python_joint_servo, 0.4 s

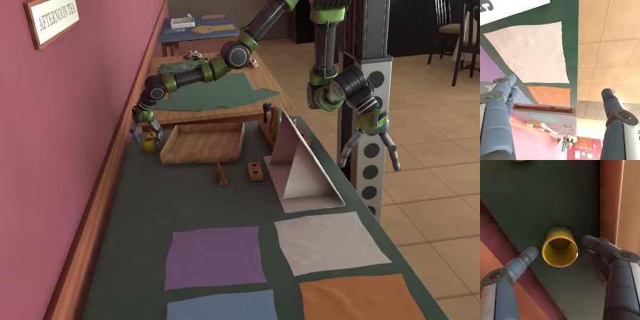R joints -10 41 41 -23 -48 -143, 744 -130 49, -1 0 -100, -96 29 1, 67, tips 0 -43 146, 12 42 147, -12 41 147. L joints 87 -20 139 -30 -88 -97, 67 557 179, 19 42 -89, -97 23 -9, 126, tips 0 75 145, 12 -74 147, -12 -74 147. Torso joints 676. Base. Camera 511 1633 743, -7 -90 -42, -99 11 -7
right.servo_j([-0.183, 0.711, 0.723, -0.398, -0.846, -2.490])
right.gripper.move(0.067)
right.move_thumb(0.000, -0.043, 0.146)
right.move_index(0.012, 0.042, 0.147)
right.move_middle(-0.012, 0.041, 0.147)
left.servo_j([1.522, -0.353, 2.424, -0.523, -1.528, -1.690])
left.gripper.move(0.126)
left.move_thumb(0.000, 0.075, 0.145)
left.move_index(0.012, -0.074, 0.147)
left.move_middle(-0.012, -0.074, 0.147)
torso.move(0.676)
base.move(0.000, 0.000, 0.000)

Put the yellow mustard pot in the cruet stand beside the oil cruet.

right.servo_j([-0.182, 0.712, 0.721, -0.399, -0.845, -2.488])
right.gripper.move(0.051)
right.move_thumb(0.000, -0.034, 0.146)
right.move_index(0.012, 0.033, 0.147)
right.move_middle(-0.012, 0.033, 0.147)
left.servo_j([1.522, -0.354, 2.423, -0.523, -1.527, -1.689])
